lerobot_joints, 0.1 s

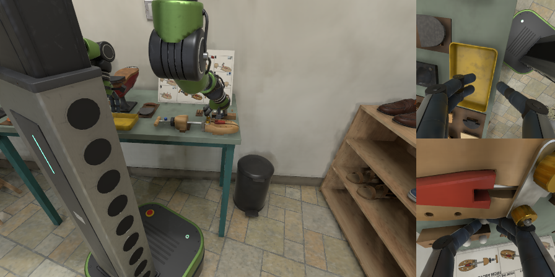R joints -19 -11 80 -38 -41 -73, 452 -99 821, 32 39 -86, -60 79 14, 16, tips 0 -16 146, 12 9 144, -12 26 146. L joints 10 -42 114 11 -101 20, 148 220 882, 15 8 -98, -85 -50 -17, 36, tips 0 27 145, 12 -25 146, -12 -26 146. Torso joints 814. Base. Camera -292 -503 1265, 72 42 -56, 52 -86 2
{"right_j1.pos": -19.2, "right_j2.pos": -10.6, "right_j3.pos": 79.7, "right_j4.pos": -38.1, "right_j5.pos": -40.5, "right_j6.pos": -72.5, "right_grip.pos": 13, "right_thumb_x.pos": 0.0, "right_thumb_y.pos": -15.6, "right_thumb_z.pos": 145.6, "right_index_x.pos": 11.5, "right_index_y.pos": 9.4, "right_index_z.pos": 143.7, "right_middle_x.pos": -11.5, "right_middle_y.pos": 25.7, "right_middle_z.pos": 146.2, "left_j1.pos": 10.0, "left_j2.pos": -41.7, "left_j3.pos": 114.4, "left_j4.pos": 10.7, "left_j5.pos": -100.8, "left_j6.pos": 20.1, "left_grip.pos": 28, "left_thumb_x.pos": 0.0, "left_thumb_y.pos": 27.0, "left_thumb_z.pos": 145.2, "left_index_x.pos": 11.5, "left_index_y.pos": -25.2, "left_index_z.pos": 146.2, "left_middle_x.pos": -11.5, "left_middle_y.pos": -26.3, "left_middle_z.pos": 146.3, "t1.pos": 814.4, "forward.pos": 0.0, "left.pos": 0.0, "turn_left.pos": 0.0}

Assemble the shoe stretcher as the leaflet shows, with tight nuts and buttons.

{"right_j1.pos": -19.1, "right_j2.pos": -10.8, "right_j3.pos": 80.3, "right_j4.pos": -37.6, "right_j5.pos": -40.8, "right_j6.pos": -73.1, "right_grip.pos": 1, "right_thumb_x.pos": 0.0, "right_thumb_y.pos": -10.4, "right_thumb_z.pos": 143.3, "right_index_x.pos": 11.5, "right_index_y.pos": 3.1, "right_index_z.pos": 141.1, "right_middle_x.pos": -11.5, "right_middle_y.pos": 26.0, "right_middle_z.pos": 146.3, "left_j1.pos": 9.9, "left_j2.pos": -41.7, "left_j3.pos": 114.4, "left_j4.pos": 10.7, "left_j5.pos": -100.8, "left_j6.pos": 20.1, "left_grip.pos": 28, "left_thumb_x.pos": 0.0, "left_thumb_y.pos": 27.1, "left_thumb_z.pos": 145.2, "left_index_x.pos": 11.5, "left_index_y.pos": -25.5, "left_index_z.pos": 146.3, "left_middle_x.pos": -11.5, "left_middle_y.pos": -26.4, "left_middle_z.pos": 146.2, "t1.pos": 814.5, "forward.pos": 0.1, "left.pos": 0.0, "turn_left.pos": 0.0}
